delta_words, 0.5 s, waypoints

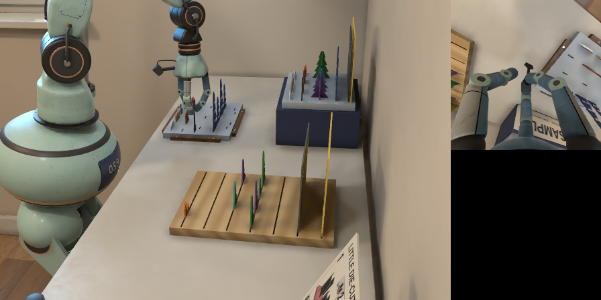R -103 581 1511, 1 100 -7, 20 6 98, 10, tips 0 -24 146, 6 4 145, -7 5 145. Base. Camera 712, -1 43 90, 100 3 0

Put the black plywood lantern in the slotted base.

R left 37 down 14 away 94 tipaway 0 open 6t500500500i482498490m518498490 B500500500
